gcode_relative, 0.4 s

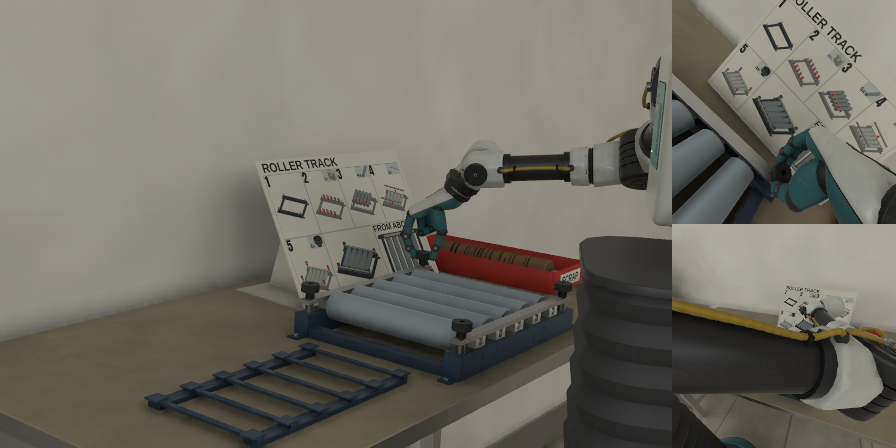R 426 -616 93, 0 1 -100, 96 -29 0, 22, tips 14 28 124, 24 64 125, 8 67 125, -10 43 56, -22 42 51. Base. Camera 219 1361 532, 19 -96 -19, -98 -20 5

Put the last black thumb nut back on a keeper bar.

G91 G1 X0.4 Y-0.3 Z0.2 A-0.2 B-0.1 C-24.5 S7.8
